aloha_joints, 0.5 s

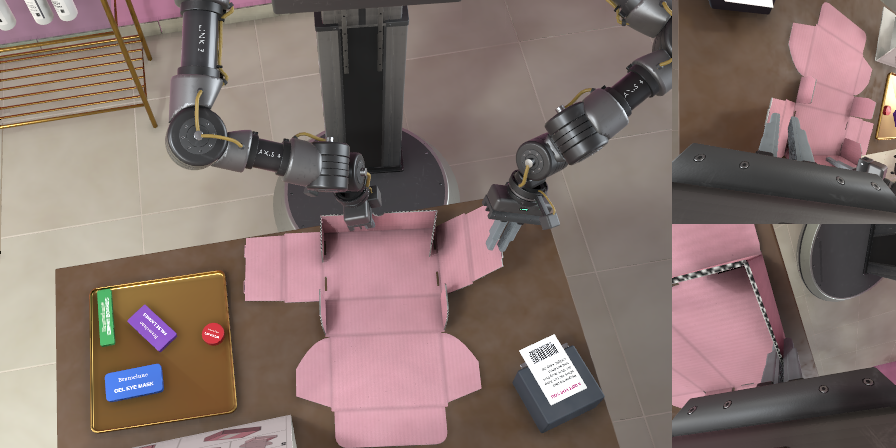R joints 66 13 -105 96 -57 -23 78, 409 -19 847, 1 24 -97, -100 2 0, 3. L joints 75 46 -99 110 -45 -24 -36, 530 214 955, 35 -32 -88, -2 -94 33, 14. Torso joints 867. Base. Camera 1203 -71 2391, -46 -1 -89, 6 100 -4
[1.308, 0.811, -1.736, 1.918, -0.784, -0.417, -0.628, 0.12, 1.158, 0.219, -1.832, 1.680, -0.998, -0.402, 1.357, 0.02, 0.867, 0.000, 0.000, 0.000]

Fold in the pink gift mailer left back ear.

[1.438, 0.396, -1.796, 1.504, -1.097, -0.239, -0.508, 0.32, 1.158, 0.215, -1.832, 1.676, -0.999, -0.397, 1.353, 0.00, 0.867, 0.000, 0.000, 0.000]
